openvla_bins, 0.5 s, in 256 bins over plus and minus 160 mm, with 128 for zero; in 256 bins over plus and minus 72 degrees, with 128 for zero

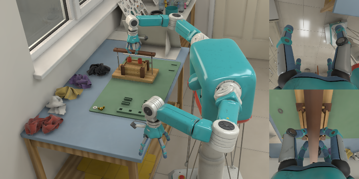R -3 -253 2175, 5 82 57, -90 28 -33, 39, tips 0 -28 122, 25 0 122, 0 24 122, -28 0 122. L 87 243 1413, 6 82 57, -54 -45 71, 126, tips 0 73 123, 73 0 123, 0 -73 123, -73 0 123. Base. Camera 1224, -6 -82 -57

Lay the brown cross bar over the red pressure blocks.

128 131 130 128 128 127 50 128 128 128 128 128 128 127 128 128 128 128 128 128 128 128 128 128 128 255 128 128 128 128 128 128 128 128 128 128 128 128 128 128 128
